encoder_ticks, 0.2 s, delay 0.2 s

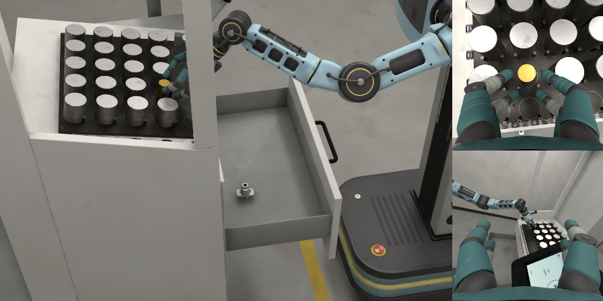R joints 56 52 -5 73 129 -92 21, 518 -315 616, 24 97 -7, 92 -21 33, 112, tips 19 -66 131, 19 66 131, -19 66 131, -19 -66 131. L joints 67 10 -40 61 26 -72 113, 747 125 379, 70 -6 -71, -10 -99 -2, 43, tips 18 28 131, 19 -31 131, -19 -22 130, -19 22 130. Torso joints 690. Camera 791 1506 1484, -9 -71 -70, -99 15 -3
2682,2638,1995,2880,3514,999,2289,112,19,-66,131,19,66,131,-19,66,131,-19,-66,131,2809,2166,1594,2742,2343,1232,3335,43,18,28,131,19,-31,131,-19,-22,130,-19,22,130,690

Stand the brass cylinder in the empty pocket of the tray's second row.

2681,2638,1995,2881,3514,999,2288,112,19,-66,131,19,66,131,-19,66,131,-19,-66,131,2759,2247,1624,3045,2358,1027,3408,40,19,29,131,19,-29,131,-19,-28,131,-19,27,131,690
